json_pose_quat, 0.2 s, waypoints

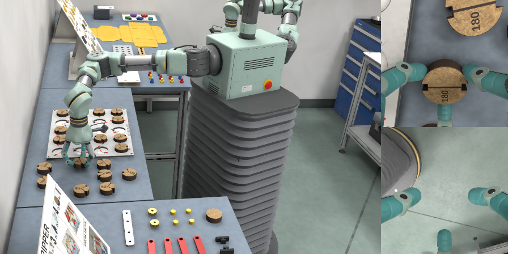R 432 -236 179, 0 0 -100, 27 -96 0, 59, tips 0 -38 147, 33 19 147, -33 19 146. L 39 676 28, 0 0 -100, -91 -42 0, 45, tips 0 31 146, 26 -15 146, -27 -15 146. Base. Camera -1297 1136 932, 73 -50 -47, -53 -84 8
{"right": {"position": [0.432, -0.236, 0.179], "rotation": [0.000, -0.991, -0.136, 0.000], "gripper": 0.059, "thumb": [0.000, -0.038, 0.147], "index": [0.033, 0.019, 0.147], "middle": [-0.033, 0.019, 0.146]}, "left": {"position": [0.039, 0.676, 0.028], "rotation": [0.001, -0.842, 0.539, 0.000], "gripper": 0.045, "thumb": [0.000, 0.031, 0.146], "index": [0.026, -0.015, 0.146], "middle": [-0.027, -0.015, 0.146]}, "base": [0.000, 0.000, 0.000]}

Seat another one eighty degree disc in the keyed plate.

{"right": {"position": [0.431, -0.236, 0.179], "index": [0.032, 0.019, 0.146], "middle": [-0.032, 0.019, 0.146]}, "left": {"position": [0.047, 0.673, 0.054], "rotation": [0.000, -0.859, 0.513, 0.000], "gripper": 0.030, "thumb": [0.000, 0.019, 0.142], "index": [0.011, -0.006, 0.140], "middle": [-0.010, -0.006, 0.140]}}
